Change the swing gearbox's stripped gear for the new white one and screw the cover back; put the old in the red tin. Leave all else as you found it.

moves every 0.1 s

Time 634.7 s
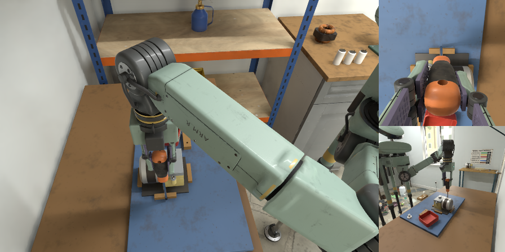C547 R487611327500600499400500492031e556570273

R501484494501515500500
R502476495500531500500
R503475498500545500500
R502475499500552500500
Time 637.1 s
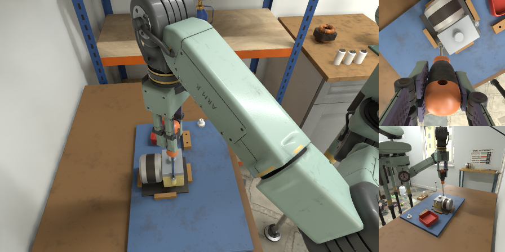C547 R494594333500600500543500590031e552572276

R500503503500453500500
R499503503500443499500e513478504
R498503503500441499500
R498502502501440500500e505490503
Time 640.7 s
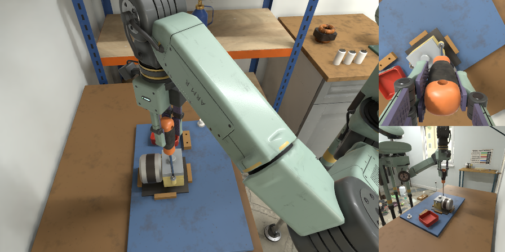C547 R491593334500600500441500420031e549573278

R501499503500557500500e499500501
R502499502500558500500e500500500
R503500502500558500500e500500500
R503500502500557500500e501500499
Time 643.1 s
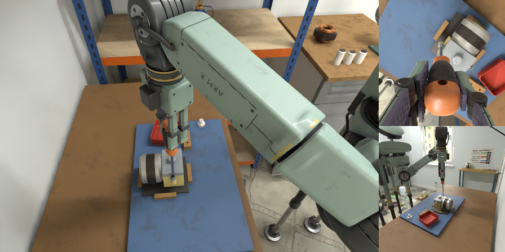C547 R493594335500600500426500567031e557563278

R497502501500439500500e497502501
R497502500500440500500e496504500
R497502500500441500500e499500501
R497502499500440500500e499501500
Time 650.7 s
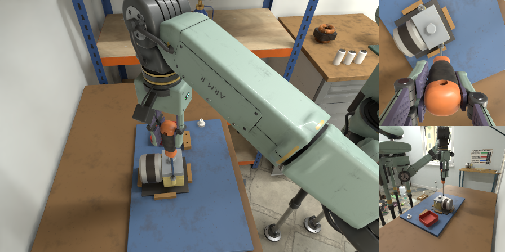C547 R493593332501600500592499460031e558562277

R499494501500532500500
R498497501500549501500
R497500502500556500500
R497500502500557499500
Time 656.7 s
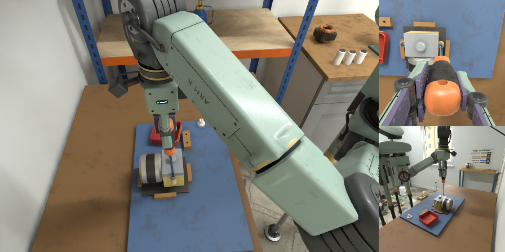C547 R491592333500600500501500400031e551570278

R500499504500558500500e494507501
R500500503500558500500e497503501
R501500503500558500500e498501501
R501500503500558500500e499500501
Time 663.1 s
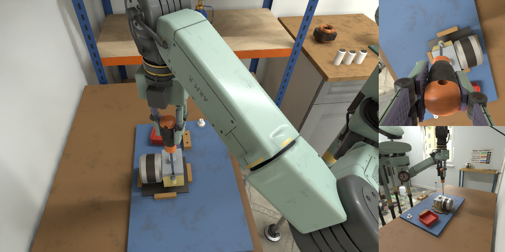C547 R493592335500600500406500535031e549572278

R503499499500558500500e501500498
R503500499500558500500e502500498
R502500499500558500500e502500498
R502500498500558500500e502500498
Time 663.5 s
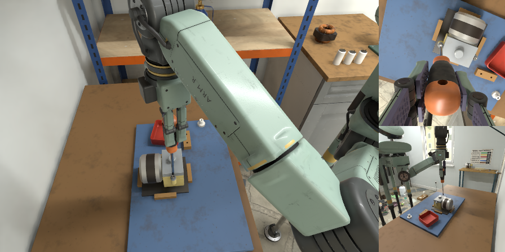C547 R494592335500600500467500594031e550572277

R502500497500558500500e503500498
R501500497500558500500e502500498
R500500497500553500500e501500499
R500503498500535500500
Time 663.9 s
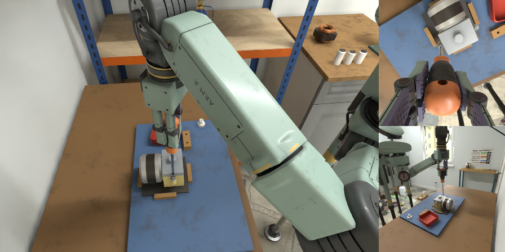C547 R494592334500600500544500590031e551573276

R500506499500513500500
R500506500
R500504501500496500500
R500503502500475500500e507490500
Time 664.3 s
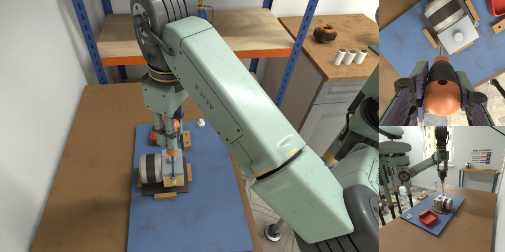C547 R494594334500600500542501591031e550574276

R499503503500453500500
R499502503500443500500
R498502503501440500500
R498502502501441500500e508487503
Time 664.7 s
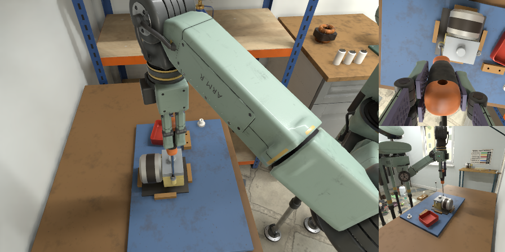C547 R494594335500600500462500592031e555566277

R497502502500440500500e505490503
R497502501500440500500e500497502
R497502501500441500500e497503500
R497502500501439500500e499500501
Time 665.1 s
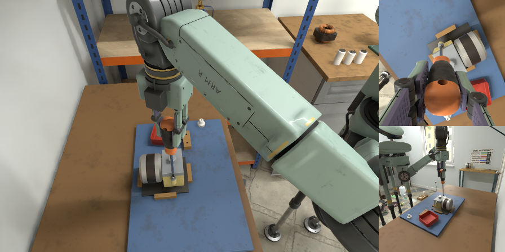C547 R493594335500600499404500529031e556563278

R497502499501439500500e499500500
R497502499500440500500e499503499
R497502498500440500500e499501500
R498502497500440500500e500502499
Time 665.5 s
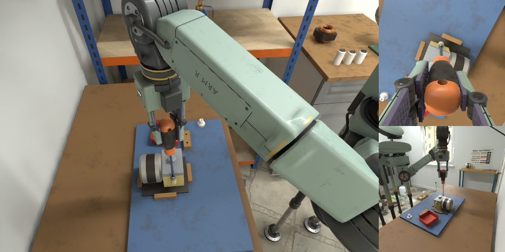C547 R491594335500600500417500445031e555563279

R499502497500440500500e501501498
R499502497500439500500e501501498
R500502497500440500500e501502498
R501502497500441500500e504499498
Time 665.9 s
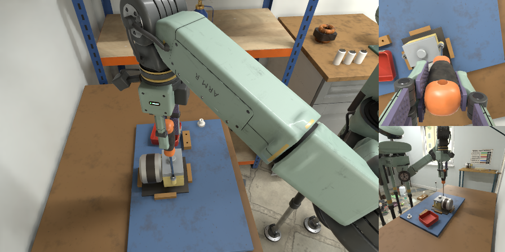C547 R491594333500600500491500400031e556563278

R501502497500441500500e503500498
R502502498500440500500e502502497
R502502498500439500500e502501498
R503502499500440500500e501502497
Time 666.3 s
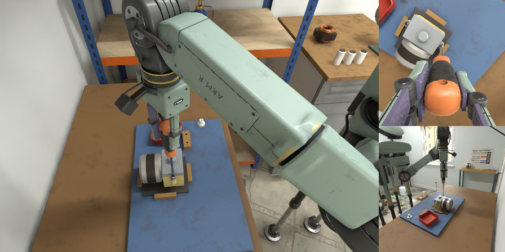C547 R492594332500600500572500430031e557563278

R503502500500444500500
R502502500500465500500e505495500
hold
R499502500500497499500
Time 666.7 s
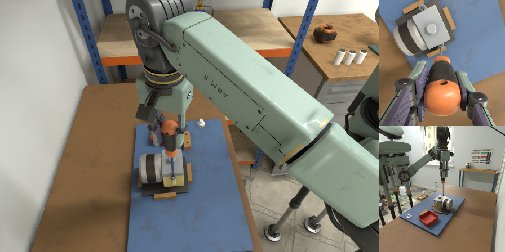C547 R493594332499600500594500465031e559562277

hold
R500502500
hold
R500499499501503500500
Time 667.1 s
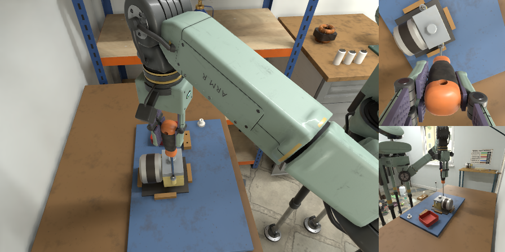C547 R493594332500600500594500465031e558562278

R499495499501509500500
R499493500500523500500
R498495501500541500500
R498499502500553499500
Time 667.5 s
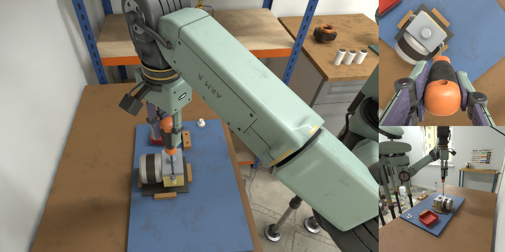C547 R492592332500600500569500428031e556565277

R497500502500556500500
R498500502500557500500
R499500502500557500500e489512502
R499500503500558500500e494505502
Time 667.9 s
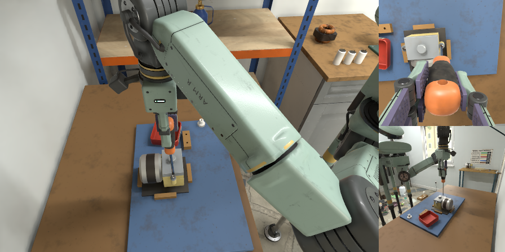C547 R491592333500600500490500400031e550572278

R499500503500558500500e497501502
R500500503500558500500e499500501
R501500503500558500500e500500501
R502500503500558500500e500500500
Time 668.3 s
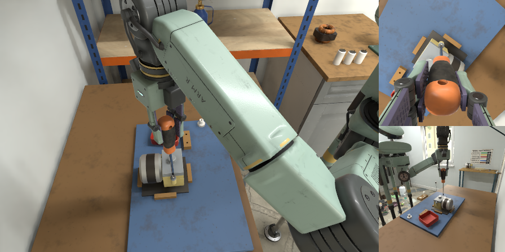C547 R492592334500600500417500444031e549572278

R502499503500557500500e500500500
R502499502500557500500e501500499
R503500501500558500500e501500499
R503500500500558500500e502500498
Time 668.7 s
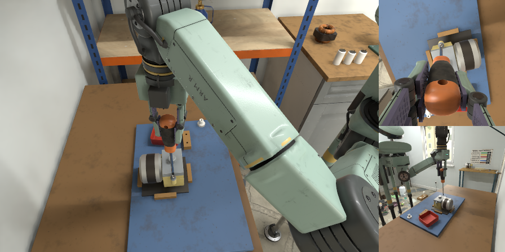C547 R493592335500600500403500526031e549572278

R503500500500557500500e501500499
R503500499500558499500e502500499
R503500499500558499500e502500498
R502499498500557500500e502500498
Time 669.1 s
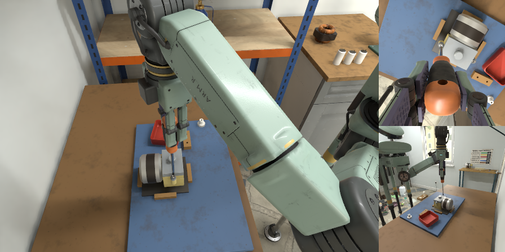C547 R494592335500600500457500591031e550572278

R502499498500558500500e502500498
R501500497500557500500e502500498
R500500497500557500500e503499498
R500502498500546500500e502500498
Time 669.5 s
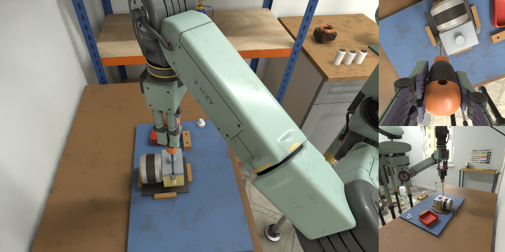C547 R494592334500600500539500592031e551572277

R500505499500523500500
R500506500
R500505500
R500503501500487500500
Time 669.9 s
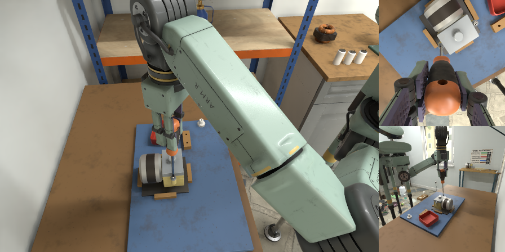C547 R494594334499600500547501588031e551573276

R500503502500463500500
R500503502500460500500
R500502501501477500500
hold
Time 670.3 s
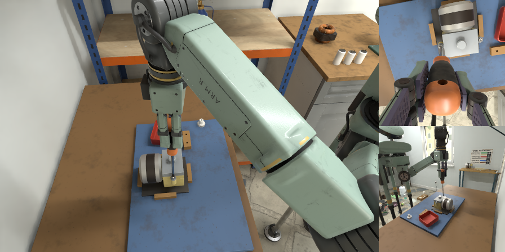C547 R494594334499600500507500600031e553569276

hold
R499502501500500499500
hold
R500502500
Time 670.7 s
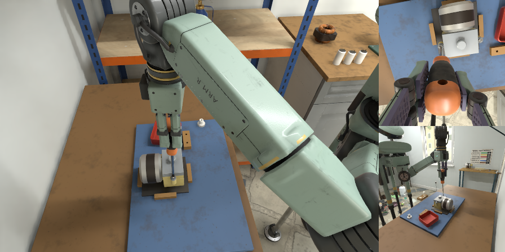C547 R494594334500600499507501600031e553569277

R500502500501486500500
R499502502501463500500e510485502
R498502503500446500500
R498502503500441500500e505490504
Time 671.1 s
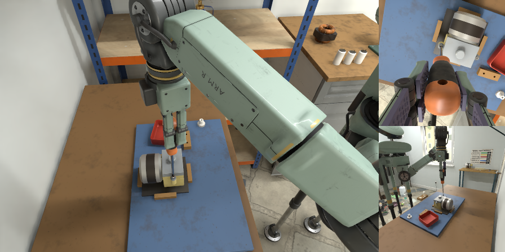C547 R494594335500600499451500587031e557563278

R497502501500441500500e499501501
R497502500501441500500e498500501
R497502500501440500500e498502500
R497502500500441500500e499501501
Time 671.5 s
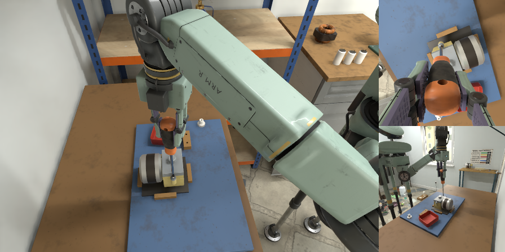C547 R493594335500600500402500519031e556563278

R497502499500440500500e500499501
R497502498500439500500e498503499
R498502498500441500500e500501499
R498502497500440500500e501500499
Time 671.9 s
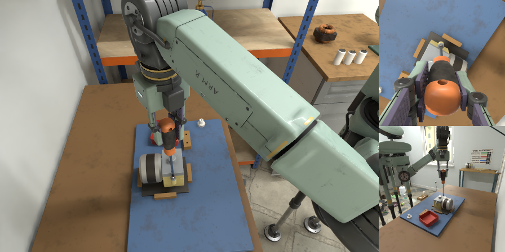C547 R491594334500600500424500435031e556563279

R499502497500441500500e500503498
R500502497500441500500e502500498
R500502497500439500500e502501498
R501502497500441500500e500504497
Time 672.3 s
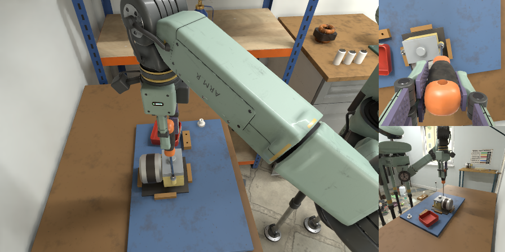C547 R491594333500600500503500400031e556563278

R501502498500441500500e503500498
R502502498500441500500e503500498
R503502498500440500500e502502497
R503502499500439500500e503500498
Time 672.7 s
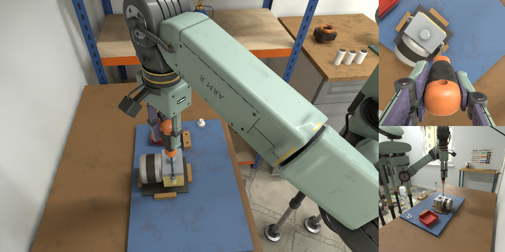C547 R492594332499600500578500438031e557563277

R503502500500441499500e502500498
R503502500500440499500e504497499
R503502501500439500500e503498499
R502502502500440500500
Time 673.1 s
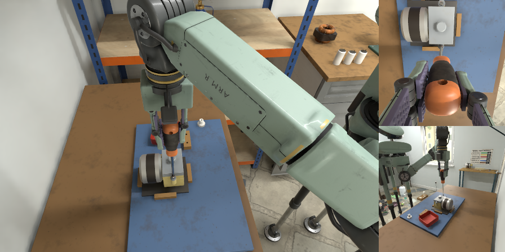C547 R494594333499600500598501521031e559562277

R501502501500453499500e508489503
R501502500500477499500
R500502500500493500500
hold
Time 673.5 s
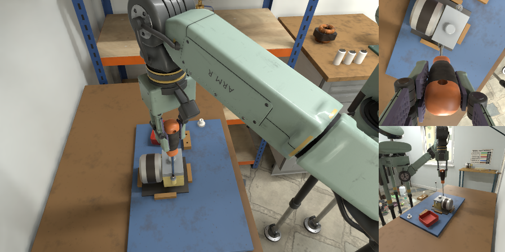C547 R494594333500600500586500551031e561559278

R500502500
R500499500500504500500
R500495500500509500500
R499491499500520500500
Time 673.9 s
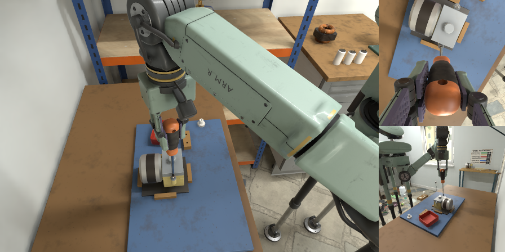C547 R494592333500600500591500542031e561559278

R499490499500534500500
R498491500500545500500
R498492501500551500500e483517500
R499495504500553500500e482519501
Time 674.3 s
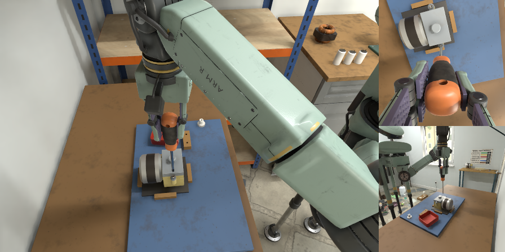C547 R493588333500600500597500475031e555565278

R501498507500554500500e484516503
R502500509499555500500e489509504
R502500511499555500500e493502505
R503500511500555500500e495500504
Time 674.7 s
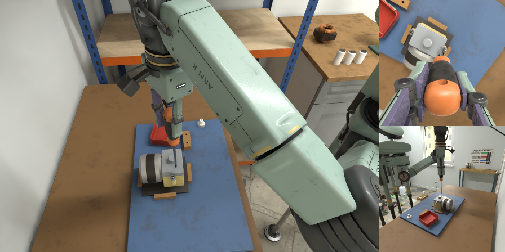C547 R494588337500600499547500412031e550569279

R503500511500555500500e496500504
R503500511500554500500e496500504
R504499512500556500500e496500505
R504500512501555500500e496500504
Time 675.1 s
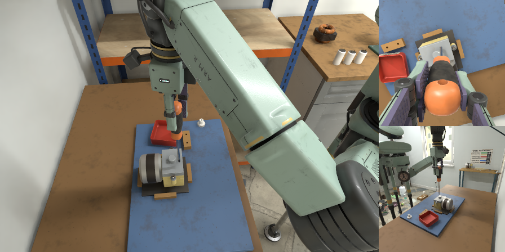C547 R496588342500600500468500405031e548569281

R505500512500556499500e496500504
R505500512500556499500e496499505
R505500512500555500500e497500504
R503500510501554500500e496501504
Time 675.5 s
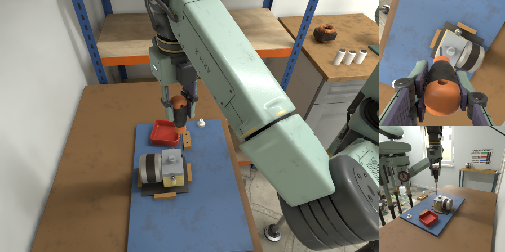C547 R498588347500600500408500460031e547569283

R500499510500555500500e494501506
R497500509500555500500e494500507
R496500508500555500500e495499507
R496500508500556500500e496499506
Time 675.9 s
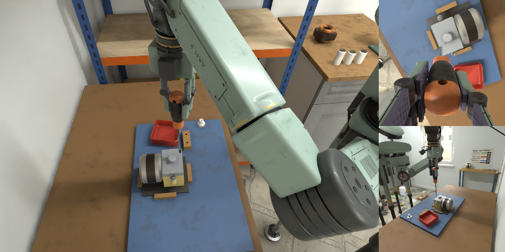C547 R497588351500600500408500540031e544569286

R497500508500556500500e495499506
R497500507500555500500e495500506
R496500506500554500500e496500506
R495499505500554500500e496500506
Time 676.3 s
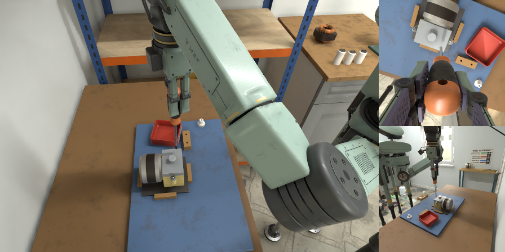C547 R495589354500600500467500594031e542569289

R495499506500555500500e496499506
R495500506500553500500e496500506
R494500505500551500500e496500506
R495500503500543500500e497500504
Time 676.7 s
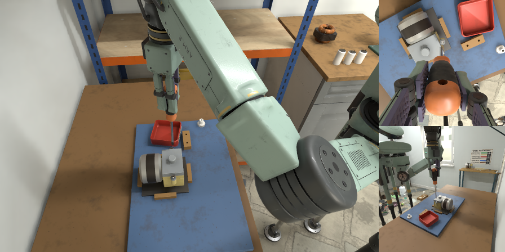C547 R493588356500600500542500591031e540569291

R497500503500532500500e498499503
R498500502500519501500
hold
R500500500500502500500
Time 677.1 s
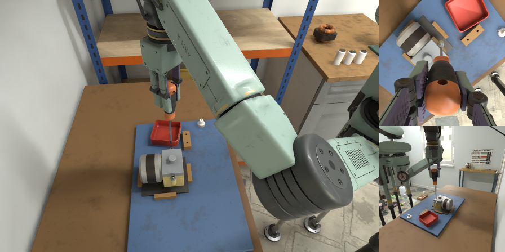C547 R492588357500600500562501578031e540569292

hold
hold
R500506500
R500512500
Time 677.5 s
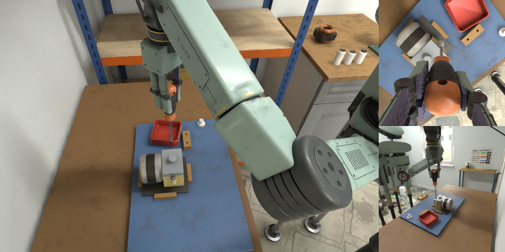C547 R492590357500600500563500578031e539570292

R500513499
R501509500
R501507500
R500507500500496500500
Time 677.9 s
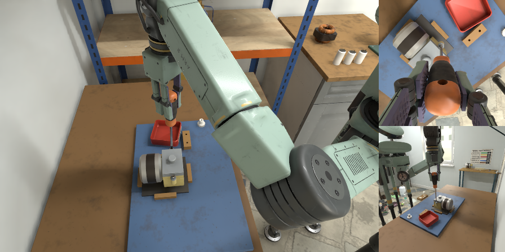C547 R492594356500600500562500578031e539572290

R500504501501475500500
R500503503500453499500e510484500
R499503503500442499500
R499503503500440499500
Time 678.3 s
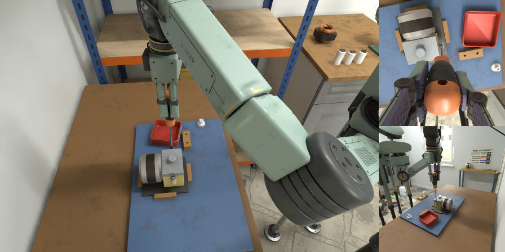C547 R492594357500600500499500600031e543566290

R498503503500441500500e505491503
R498502502500441500500e502496503
R497502501500440500500e500499502
R497502501501439500500e496504501
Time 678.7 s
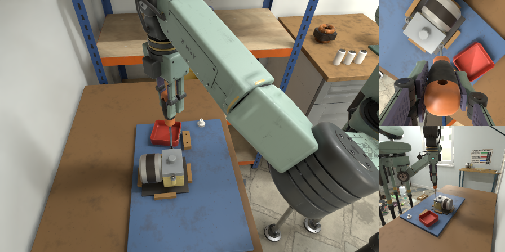C547 R491595358500600500422500563031e544563291

R497502500500440500500e498501501
R497502500500440500500e498501501
R497502499500440500500e499501500
R497502498500440499500e500500500
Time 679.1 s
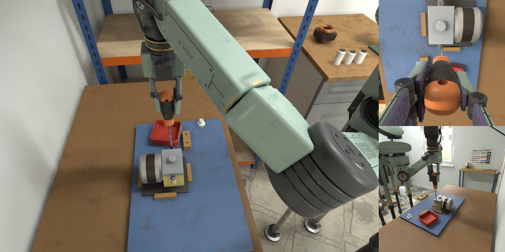C547 R490595358500600500402500480031e543564292

R497502498500440499500e500502499
R498502497500440500500e501499499
R499502497500440500500e500502498
R500502497500440500500e501501498
